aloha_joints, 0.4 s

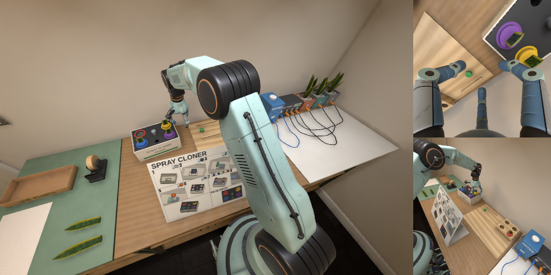R joints -14 41 71 -3 62 -3, 609 140 186, 6 -2 -100, 95 31 5, 66, tips 0 -41 146, 35 21 146, -36 20 146. Torso joints 322. Base. Head -18 50. Camera 41 186 709, 61 -20 -77, -31 -95 0
[-0.242, 0.713, 1.233, -0.057, 1.082, -0.050, 0.46, 0.000, -0.041, 0.146, 0.035, 0.021, 0.146, -0.036, 0.020, 0.146, 0.322, 0.000, 0.000, 0.000, -0.316, 0.873]

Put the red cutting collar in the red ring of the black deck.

[-0.039, 0.690, 1.273, -0.008, 1.069, -0.733, 0.47, 0.000, -0.041, 0.146, 0.036, 0.020, 0.146, -0.036, 0.021, 0.146, 0.322, 0.000, 0.000, 0.000, -0.313, 0.872]
